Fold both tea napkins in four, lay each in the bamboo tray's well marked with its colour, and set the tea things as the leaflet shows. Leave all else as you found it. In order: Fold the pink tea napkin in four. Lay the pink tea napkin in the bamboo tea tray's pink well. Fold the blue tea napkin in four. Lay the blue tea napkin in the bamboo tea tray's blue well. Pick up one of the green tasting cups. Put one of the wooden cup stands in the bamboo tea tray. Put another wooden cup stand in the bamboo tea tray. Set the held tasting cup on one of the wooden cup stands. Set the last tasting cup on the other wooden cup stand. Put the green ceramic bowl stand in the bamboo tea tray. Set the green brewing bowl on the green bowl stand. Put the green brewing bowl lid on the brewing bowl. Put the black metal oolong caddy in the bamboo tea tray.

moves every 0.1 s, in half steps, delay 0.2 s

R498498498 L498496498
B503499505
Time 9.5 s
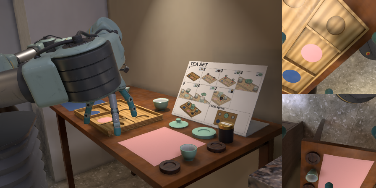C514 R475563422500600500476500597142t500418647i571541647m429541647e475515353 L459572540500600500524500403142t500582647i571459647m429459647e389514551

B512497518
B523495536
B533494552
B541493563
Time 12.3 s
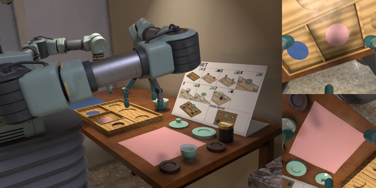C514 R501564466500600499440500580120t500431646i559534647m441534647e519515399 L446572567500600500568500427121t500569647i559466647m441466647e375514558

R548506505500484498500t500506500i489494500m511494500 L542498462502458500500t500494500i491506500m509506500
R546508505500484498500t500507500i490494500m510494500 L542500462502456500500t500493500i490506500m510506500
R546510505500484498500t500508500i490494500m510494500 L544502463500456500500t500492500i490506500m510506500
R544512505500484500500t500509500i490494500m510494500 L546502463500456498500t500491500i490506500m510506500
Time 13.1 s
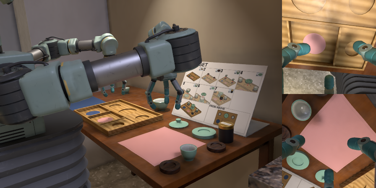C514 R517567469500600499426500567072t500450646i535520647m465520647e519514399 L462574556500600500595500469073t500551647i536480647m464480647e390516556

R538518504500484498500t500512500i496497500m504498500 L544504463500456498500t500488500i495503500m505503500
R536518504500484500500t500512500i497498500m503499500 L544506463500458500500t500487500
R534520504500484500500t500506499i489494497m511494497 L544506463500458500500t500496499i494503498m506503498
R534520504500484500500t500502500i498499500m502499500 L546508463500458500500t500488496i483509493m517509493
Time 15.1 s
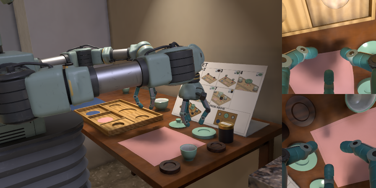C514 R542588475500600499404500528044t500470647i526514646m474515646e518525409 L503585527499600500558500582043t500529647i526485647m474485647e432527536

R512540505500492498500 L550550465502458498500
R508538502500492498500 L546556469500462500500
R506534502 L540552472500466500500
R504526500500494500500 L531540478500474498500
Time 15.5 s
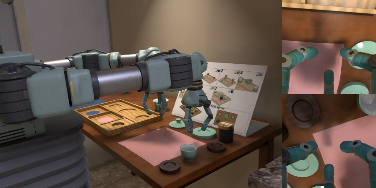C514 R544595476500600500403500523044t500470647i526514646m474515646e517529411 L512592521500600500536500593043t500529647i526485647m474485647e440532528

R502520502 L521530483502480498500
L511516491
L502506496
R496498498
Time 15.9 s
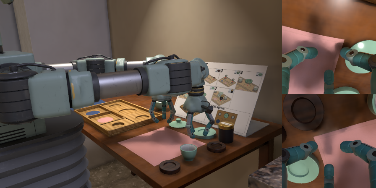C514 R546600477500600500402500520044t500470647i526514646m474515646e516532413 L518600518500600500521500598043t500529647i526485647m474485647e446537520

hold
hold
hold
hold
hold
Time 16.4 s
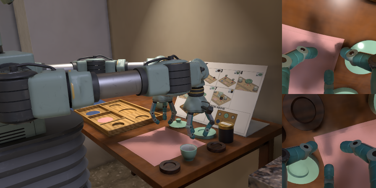C514 R546601477500600500402500520044t500470647i526514646m474515646e516533413 L518600518500600501520499598043t500529647i526485647m474485647e447538519

R494494498 L492494498
hold
R494494498
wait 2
R496502498 L496502500
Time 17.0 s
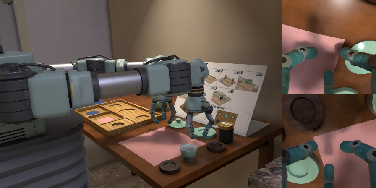C514 R545600477500600500402500520044t500470647i526514646m474515646e516533413 L518600518500600501520499598043t500529647i526485647m474485647e447538519

R496508500 L496508500
R496516500 L496516500
R496522502 L496522500
R496526502 L494524500
R496526502 L494526500
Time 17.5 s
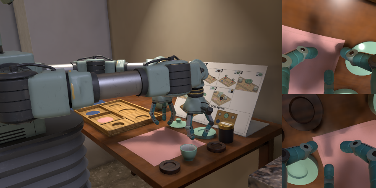C514 R545602477500600500402500520044t500470647i526514646m474515646e516533413 L518601518500600501520499598043t500529647i526485647m474485647e447539519

R498524500 L494524500
R498520500 L496520500
R498516500 L496514500
R496510500 L496510500
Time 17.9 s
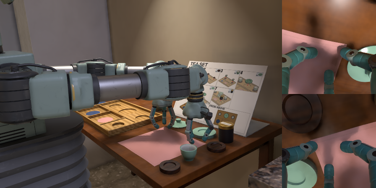C514 R545606477500600500402500520044t500470647i526514646m474515646e515536414 L518606518500600501520499598043t500529647i526485647m474485647e447541519

R496504500
hold
hold
R496504500 L496500500
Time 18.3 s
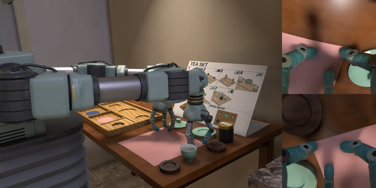C514 R545609478500600500402500520043t500470647i526514646m474515646e515538414 L518609518500600501520499598043t500529647i526485647m474485647e447543518

R496506498 L496504500
R496510498 L496506500
R496512498m499500501 L498508500
Ri500501501 L498508500i501500500
hold
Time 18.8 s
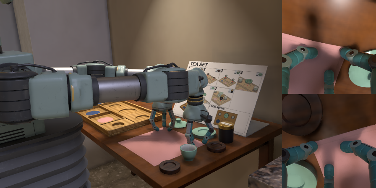C514 R545609478501600500402501520043t500470647i526514646m474515646e515538415 L518609518500600501520499598043t500529647i525485647m474485647e447543518

hold
R492510500t500505500i496499501m503498501 L496506496t500495500i496502500m504502500
R486508501i496498500 L494506492
Ri496498500m504498500 L494506492m504502500
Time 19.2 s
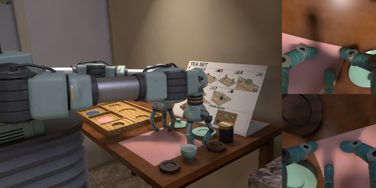C514 R545609478500600500402500520043t500470647i526514646m475515646e515538415 L518609518500600500520500598043t500529647i526485646m475485646e447543518

Rt500511496i486493494m514493494 L494506494t500495498i494503498m506503498
Rt500520491i475486487m526487487 Lt500485494i482510492m519511491
Rt500520491i476487486m525487486 Lt500479490i475514486m527515485
Rt500509497i489494495m511494495 Lt500486494i483510491m518510491
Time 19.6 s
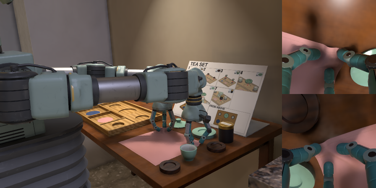C514 R544609478500600500402500520023t500480644i516509644m483509644e515538415 L518609517500600501520499598030t500523645i520489645m480489645e447543518

Rt500500502i499499502m499501503 Lt500497500i496502499m504502499
Li497501500m504501500
R492498498t500503500i496497499m502499500 L494496494t500493498i491504496m509504496
R488500499t500503500i498498499m502499500 L495498490t500493498i491504496m509504496
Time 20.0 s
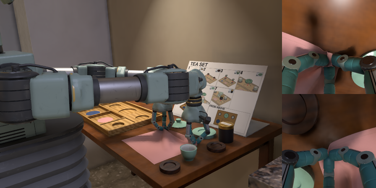C514 R544610478500600500402500520000t500489642i506504640m495503640e515539414 L517610517500600501520499598003t500511641i508496640m492496640e447544518

Rt500501501i500499501m500500502 L495498490t500495499i494503498m506503498
Rt500499502i502500502m497502503 Lt500498500i497501500m503501500
Rt500498502i503501503m496502503 Lt500500501i500500501m501500501
R494502500i503501502m496503502 Lt500501501i501499501m499499501
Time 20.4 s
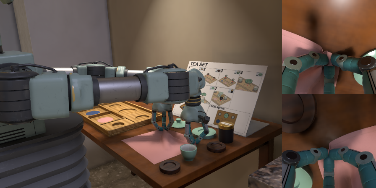C514 R543610478500600500402500520001t500490643i507505642m494503642e515538414 L517610516500600501520499598003t500510643i508496642m492496642e446544519

Rt500497502i503501502m496502502 Lt500502502i502498502m498498502
Ri503502502m497502502 Li503498502m497498502
Rt500497502i503502502 Lt500503502i503498502m497498502
Rt500497502i503502502m497502502
Li503498502
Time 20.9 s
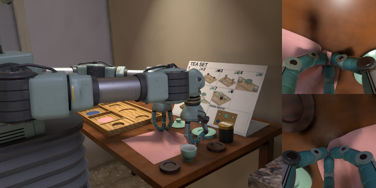C514 R543609478500600500402500520006t500489644i509505644m490506644e515538414 L517610516500600501520499598006t500511644i510494644m490494644e446544519

Rt500497502 Lm498499502
Lt500503502
Lm498499502
Rt500500501i499499499m501499499 Lt500499500i498501500m502501499
R496504500t500510495i487492492m513492492 L498502498t500489495i486508492m514508492
R496504502t500520488i476485481m525485481 L500502496t500479487i474515481m525515480
Rt500524483i471483473m529483474 Lt500475483i470517473m530517473
Rm525486477
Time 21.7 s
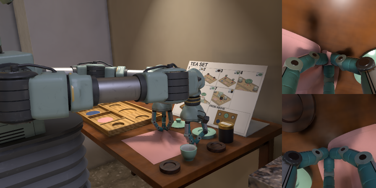C514 R543610478500600500402500520000t500492644i507505643m495503642e515538414 L517610516500600501520499598002t500509644i508495644m493496644e446544519

Lt500475483
Ri472482474 Lm529517473
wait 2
R494496498m525486476 L494496498
R492492496 L494492496
R490484495 L492484496
R490478493 L490476495
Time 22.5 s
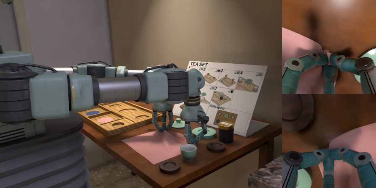C514 R542610479500600500402500520000t500493643i506505643m497501641e515538415 L518610515500600501520499598001t500508644i508495643m493496643e447544518

R490472493 L488472493
R490472493 L488472493
R490474495 L490476495
R492478496 L492478498
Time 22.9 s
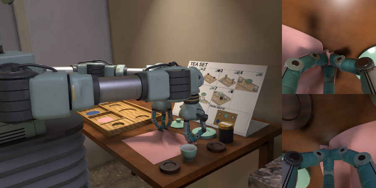C514 R541607478500600500402500520000t500493643i506505643m497501642e516537413 L517607515500600501520499598001t500508644i507495643m493496643e446542520

R494482496 L492482498
R494486496 L492486498
R494490498
L496494498
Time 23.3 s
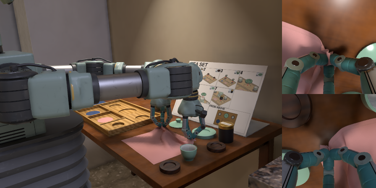C514 R540604477500600500402500520000t500493643i506505643m497501642e517534411 L516603514500600501520499598001t500508644i507495643m493496643e445540521

hold
hold
hold
hold
hold
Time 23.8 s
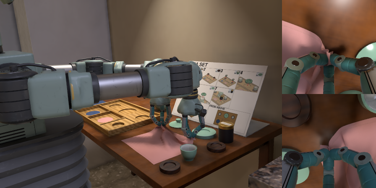C514 R540603477500600500402500520000t500493643i506505643m497501642e517534411 L515603514500600501520499598001t500508644i507495643m493496643e445540522

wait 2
R492490496502500498500 L494490496500500498500e500508498
R488480493502500496500 L488480493502500496500
R481468489504500492500 L483470491504500494500
R475462486505500490500 L479462489504500492500
R471460484507500490500 L477460489505500490500
R471462484507500490500 L475462486505500490500
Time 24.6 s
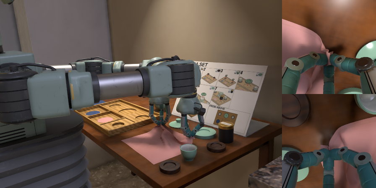C514 R539601477502600501402501520000t500493643i506505643m497501642e518532409 L514600513502600502520498598001t500508644i507495643m493496643e443540524

R469468482507500490500 L471466486507500490500
R467470482507500490500 L469470484507500490500
R463472480507500490500 L467474482507500488500
R461474478509500489500 L465476480507500488500
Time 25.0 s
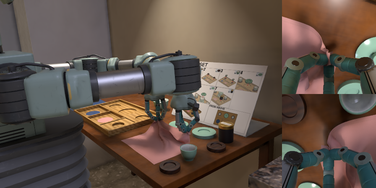C514 R535595474508600505402507520000t500493643i506505643m497501642e520529402 L511594511507600505520494598001t500508644i507495643m493496643e439538529

R459478476509500489500 L461478478509500487500
R459480476509500487500 L459480476509500489500
R459486476509500487500 L459486478509500489500
R459492478509500487500 L461492478509500489500
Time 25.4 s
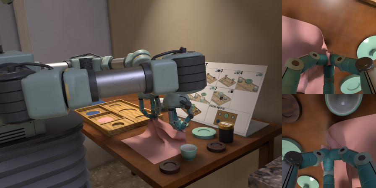C514 R529591471514599509403512521000t500493643i506505643m497501642e522527395 L506590508514599509519488597001t500508644i507495643m493496643e434537534

R459500478509500487500 L461498480509500487500
R459504478509500487500 L463504478509500487500
R459510478509500487500 L463510480509500485500e483500513
R461514478509500487500e503520484 L463514480509500487500e485500513
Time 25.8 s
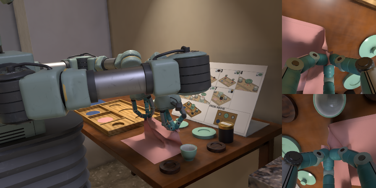C514 R523589467522596515404519521000t500493643i506505643m497501642e522526389 L500589504521597515518481597001t500508644i507495643m493496643e430537538

R463518480507500488500 L465516482509500487500e487498511
R467520482507500488500 L469520482507500488500e492502508
R475516484505500490500 L477514487505500490500e494498506
R481510489 L483510489504500494500e498496502
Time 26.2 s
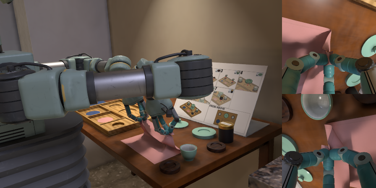C514 R517592463530593520406525522000t500493643i505505643m497501642e523529386 L494591501529594520516475595001t500508644i507495643m493496643e428537540

R486506493502500496500 L488506493e500498500
hold
L496502498500500500500
hold
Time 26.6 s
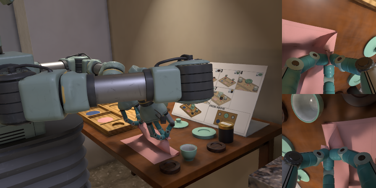C514 R513594461534592522407529523000t500493643i505505643m497501642e523530386 L491594500534591523515471595001t500508644i507495643m493496643e427536540

L498498500
hold
hold
hold
R500498500 L500496500
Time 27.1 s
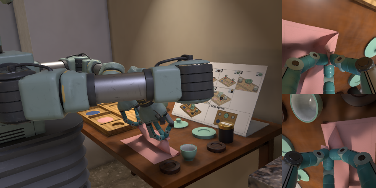C514 R513594462534591522407529523000t500493643i505505643m497501642e523530386 L491594499533592523515471595001t500508644i507495643m493496643e427536540

hold
hold
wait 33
R494500496502500498500 L494502498502500498500
R489504491502500496500 L488506495502500496500e500496500
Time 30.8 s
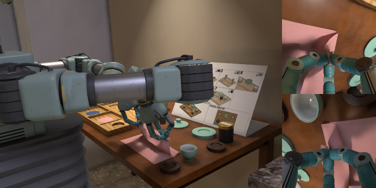C514 R513594462534591522407529523000t500493643i505505643m497501642e523530386 L491594500533592523515471595001t500508644i507495643m493496643e427536540

R481510485502500494500 L483512491504500494500e500496500
R477514483504500492500 L479514489504500492500e500494500
R475518482504500492500 L477518487504500492500e502498498
R477520485504500492500 L477522487504500492500e502500498
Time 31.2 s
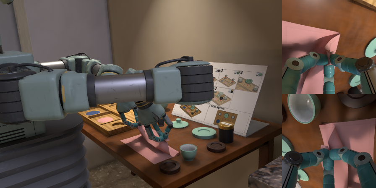C514 R512596460536590523408530524000t500493643i505505643m497501642e523531385 L489595499535590524514469594001t500508644i507495643m493496643e427535540

R477520487504500492500 L477522489504500492500e504500496
R479520487504500492500 L479522489504500492500e504502496
R477524489504500492500e499502512 L479524489504500492500e506502496
R479522489504500494500t500521485e499474520 L481522489504500494500e506504496
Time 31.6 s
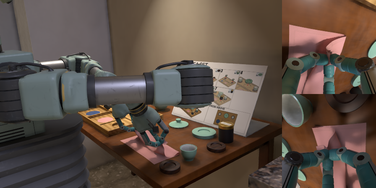C514 R508599458540588526409534525000t500494642i504503642m496500642e523533385 L486599497539588527513466593001t500508644i507495643m493496643e427534540

R481522491504500494500e498450532 L485522491504500494500e510496493
R485520491e494438538 L486520493e513484487
R488516493502500496500m527487475e494440540 L488516495502500496500e517476489
R490510493e492448536 L490510495e513478491
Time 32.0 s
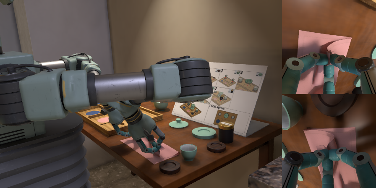C514 R505603456543586528410536525000t500494642i504503642m495500642e523531388 L483604495543586529511464592001t500508644i507495643m493496643e429535539

Re492466526 L492506498e508488494
R496500496
hold
hold
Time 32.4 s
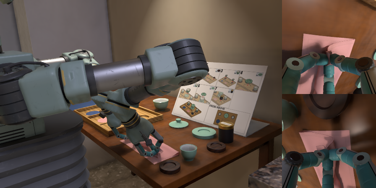C514 R504605455544585529411537526000t500494642i504503642m495500642e521521395 L482606495544585529511463592001t500508644i507495643m493496643e431531538

hold
R498498500
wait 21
L504492500
L510486501
L518478503
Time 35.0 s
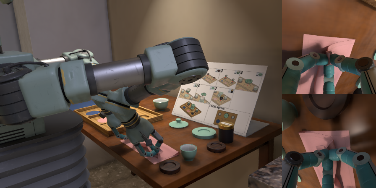C514 R504606455544585529411537526000t500494642i504503642m495500642e521521395 L482606495544585529511463592001t500508644i507495643m493496643e431530538

L524476505
L526472508
L528472508
L528472508500500498500
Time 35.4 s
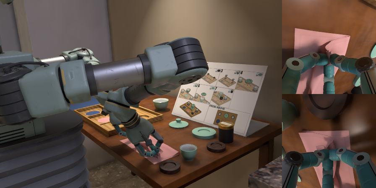C514 R504606455544585529411537526000t500494642i504503642m495500642e521521395 L485603495543585529511463592001t500508644i507495643m493496643e431529537

L530474508
L528478508
L524482507
L520486505
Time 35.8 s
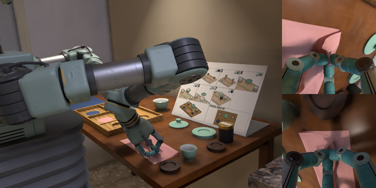C514 R504606455544585529411537526000t500494642i504503642m495500642e521521395 L490599497544585529511463592001t500508644i507495643m493496643e431526537

L514488503
L508492502
hold
hold
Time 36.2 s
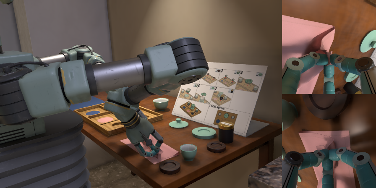C514 R504606455544585529411537526000t500494642i504503642m495500642e521521395 L494597498544585529511463592001t500508644i507495643m493496643e431525537

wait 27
L492502498
L486506495
L476512493
L470516492
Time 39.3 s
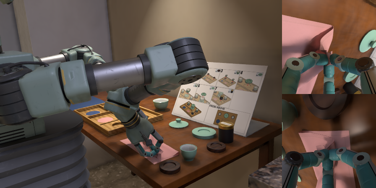C514 R504606455544585529411537526000t500494642i504503642m495500642e521521395 L494597498544585529511463592001t500508644i507495643m493496643e431525537

L466522492
L468524494
L472522494
L476520495
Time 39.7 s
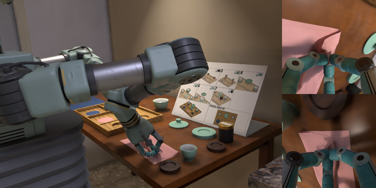C514 R504606455544585529411537526000t500494642i504503642m495500642e521521395 L490599497544585529511463592001t500508644i507495643m493496643e431527537

L482516495
L486512495
hold
hold
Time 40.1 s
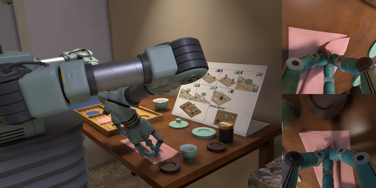C514 R504606455544585529411537526000t500494642i504503642m495500642e521521395 L486603496544585529511463592001t500508644i507495643m493496643e430530538

L496498500
hold
L498498500
hold
Rt500520486i474485475m526487476 Lt500477483i472517474m528517474
R498496500t500510493i484491486m516493487 L498496498t500487490i482511485m518511485
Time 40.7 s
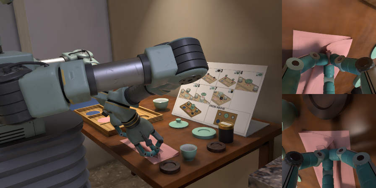C514 R504606455544585529411537526000t500494642i504503642m495500642e521521395 L485605496544585529510463592001t500508644i507495643m493496643e430531538

R498494500t500491501i505502499m495505500 L496492498t500506499i502499498m498499498
R498490498t500479504i519511504m482513504 L494490498t500518502i516491503m484491503
R496486498t500479504i522512505m479515505 L492486498t500520504i518489504m482489504
R496486498i517510505m483511505 L492486496m483490504
R496486498i507504502m493505502 L492486496t500505501i507496502m493495502
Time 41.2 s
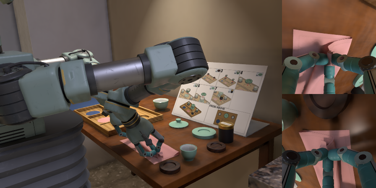C514 R504605455544585529411537526006t500486643i508505642m491504642e521520395 L485604496544585529511463592008t500514643i510495642m490495642e430530538

R496490498 Lm498499501
hold
Li499500500
hold
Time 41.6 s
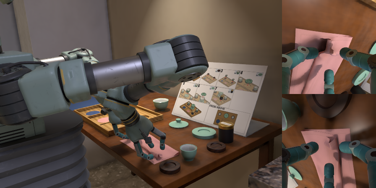C514 R504603455544585529411537526040t500472646i524514647m476514647e521519395 L484602495544585529511463592041t500528647i525486647m475486647e430529538

hold
R500488498500500502500 L498488500500500502500
R500478498498500504500 L496478500498500506500e496480504
R500466496496500508500 L494466500495500510500
R500456496491500511500 L492458500493500512500
R502452494491500513500 L490454501491500513500
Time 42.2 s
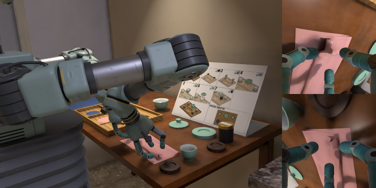C514 R504602455543586529411537526040t500472646i524514647m476514647e521518394 L484601495543585529511463592040t500528646i524486647m475486647e430528538

R504450494491500513500 L490452503491500513500
R504454494491500511500 L492456504491500511500
R502460496493500512500e493468480 L492462502493500510500
R500468498495500510500e495474486 L492470500494500508500
